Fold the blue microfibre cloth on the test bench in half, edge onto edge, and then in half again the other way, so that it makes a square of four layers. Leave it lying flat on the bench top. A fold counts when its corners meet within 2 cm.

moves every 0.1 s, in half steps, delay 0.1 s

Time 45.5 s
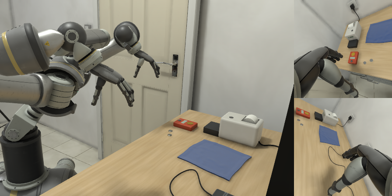C518 R477555416500600500599500515080t513490603i518589604m503590605r489590602l476588586e384538390 L501559520500600500401500485080t513510603i518411604m503410605r489410602l476412586e473527596

hold
R525508507500506500500t500503501i500497501m500496500r500496500l500497501
R562522516500514500500t500507501i500493501m500493500r500493500l500495503
R585534524500520500500t500510501i500490501m500490500r500490500l500493504
R592534526500522500500t500511500i500489500m500489500r500490500l500494503
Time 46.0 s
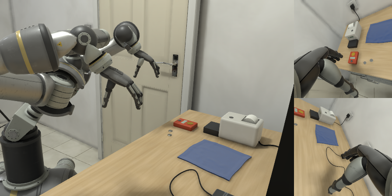C518 R486559418500600500600500508077t513494604i518584606m503585605r490585602l476585588e389534388 L501559520500600500401500485080t513510603i518411604m503410605r489410602l476412586e473527596

R592532526500520500500t500511500i500490500m500489500r500489500l501494503
R590532526499520498500t500511500i500490500m500489500r500489500l501493502
R589534524499522498500t500511500i500489500m500489500r500489500l500491502
R591534524499522498500t500512500i500489500m500488500r500489500l500489501e615502493
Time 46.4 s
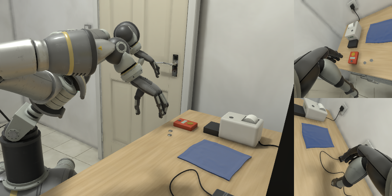C518 R506566424499600500600501492051t513507605i518571606m503571605r490571602l477575592e412526385 L501559520500600500401500485080t513510603i518411604m503410605r489410602l476412586e473527596

R587532523499520498500t500506500i500498500m500499500r500495500e614518496
R580530521502518499500t501521496i500491499m500495499r500495500l500494498
R577528520502518499500t500499500i500497500m500498500r500498500l500506499
R582528522499520498500t500499500m500495500r500497500l500503500
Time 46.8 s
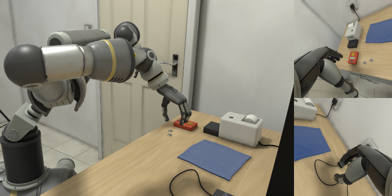C518 R525573428499600500597501476027t513523603i518562605m503564605r490563602l477565592e436526385 L501559520500600500401500485080t513510603i518411604m503410605r489410602l476412586e473527596

R587532525499520498500t500493501m500498500r500499500l500497500
R590534526500520500500t500498500r500499500
R590534526500520500500
R590532526499520498500
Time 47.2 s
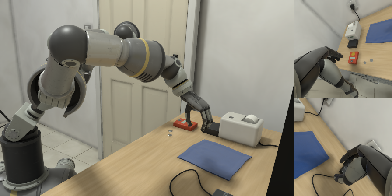C518 R545580434499600500592501461030t513518604i518561606m503561605r490561602l477564592e456516398 L501559520500600500401500485080t513510603i518411604m503410605r489410602l476412586e473527596

R591534524499520498500e589510564
R589536524499522498500e590540552
R587542525500522500500e583558543
R582552522500518500500e578570541 Le500500500
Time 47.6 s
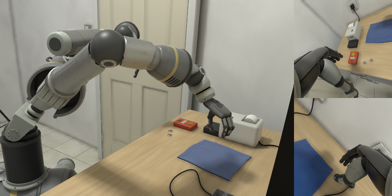C518 R565588440500600500585500447030t513518604i518561606m503561605r490561602l477563592e476518412 L501559520500600500401500485080t513510603i518411604m503410605r489410602l476412586e473527596

R573558519499516498500e566576536
R560564517499514498500e558576536
R551564515499512498500e547570536
R543556512499510498500e535564531
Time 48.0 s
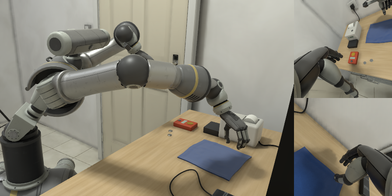C518 R580601444500600500578500437030t513518604i518561606m503561605r490561602l477563592e492535421 L501559520500600500401500485080t513510603i518411604m503410605r489410602l476412586e473527596

R532542509500506500500e526554523
R516520503e512528511
hold
hold
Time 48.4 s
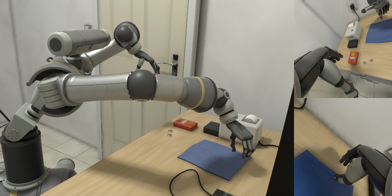C518 R586608445499600500575500434030t513518604i518561606m503561605r490561602l477563592e498546426 L501559520500600500401500485080t513510603i518411604m503410605r489410602l476412586e473527596

hold
R494530502497502497500
R490556503496502495500
R492556502497500497500e503530495
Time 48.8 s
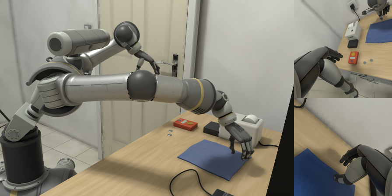C518 R585612445501600499575498433030t513518604i518561606m503561605r490561602l477563592e498546426 L501559520500600500401500485080t513510603i518411604m503410605r489410602l476412586e473527596

R496542501e502534493
R498532501e501526497
R500524500
R500512500
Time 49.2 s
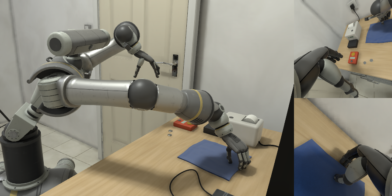C518 R584621446502600498575497433031t512517604i518561606m503561605r490561602l477563592e499553425 L501559520500600500401500485080t513510603i518411604m503410605r489410602l476412586e473527596

Rt501503500i500497499r500497500l500497500
R500512500t501507499i500495499m500498500r500494500l500494500
Rt501512498i500493498m500497499
Rt501513498i500494499
